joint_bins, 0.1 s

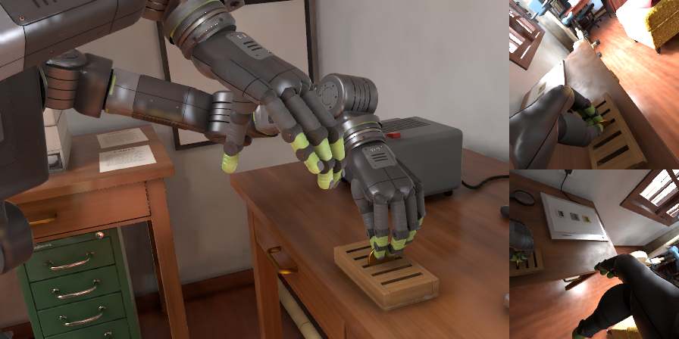R joints 109 12 -79 82 -118 90 -112, 594 20 221, 0 0 -100, 100 0 0, 96, tips 15 -12 123, 21 106 124, 4 106 125, -13 107 122, -28 104 102. L joints 70 38 -49 76 77 -64 -22, 648 198 50, 7 -8 -99, -69 72 -10, 0, tips 16 -41 124, 21 -54 125, 5 -55 125, -12 -49 122, -28 -51 109. Torso joints 180. Camera 812 -413 378, -47 83 -31, 88 47 -10

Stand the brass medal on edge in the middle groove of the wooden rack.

128 128 128 128 128 128 128 255 128 128 128 128 128 128 128 128 128 128 128 128 128 128 128 128 128 128 128 128 128 128 0 128 128 128 128 128 128 128 128 128 128 128 128 128 128 128 128
